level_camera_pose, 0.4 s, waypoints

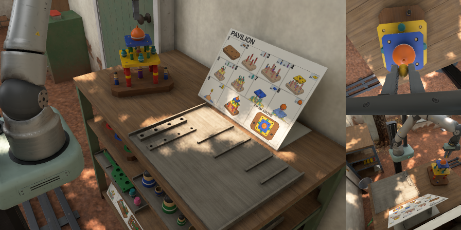R -143 363 1163, 0 100 0, 23 0 -97, 17. Base. Camera 1533, 0 59 81, 100 0 0
R464591541500600500523500403017 B500500500

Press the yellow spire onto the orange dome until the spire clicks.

R464593540499600500522500403000
